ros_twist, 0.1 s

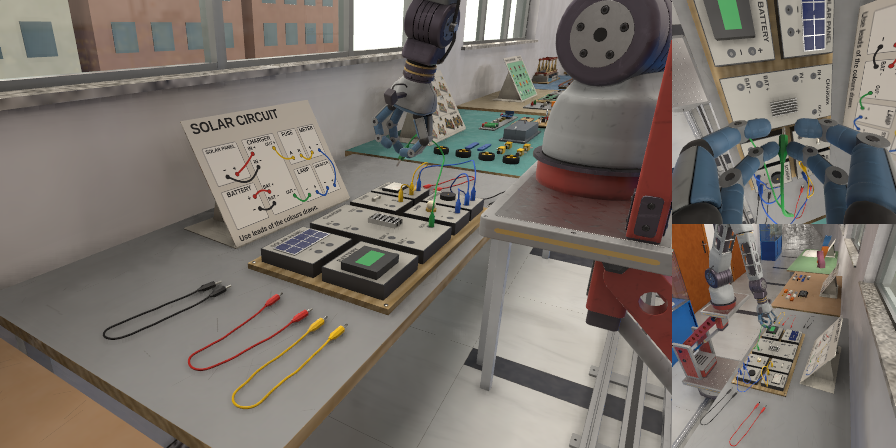R 553 -121 217, 23 -4 -97, 97 -11 23, 22, tips 18 -20 130, 18 18 128, -18 10 144, -18 -13 145. Base. Camera 128 772 451, 51 -78 -37, -84 -54 -1

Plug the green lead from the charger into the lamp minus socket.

twist: {linear: {x: 0.000, y: -0.003, z: -0.004}, angular: {x: 0.00, y: 0.00, z: 0.00}}
gripper: {position: 0.022}
thumb: {thumb_x: 0.000, thumb_y: 0.000, thumb_z: 0.000}
index: {index_x: 0.000, index_y: 0.000, index_z: 0.000}
middle: {middle_x: 0.000, middle_y: 0.000, middle_z: 0.000}
ring: {ring_x: 0.000, ring_y: 0.000, ring_z: 0.000}
cmd_vel: {linear: {x: 0.000, y: 0.000}, angular: {z: 0.00}}
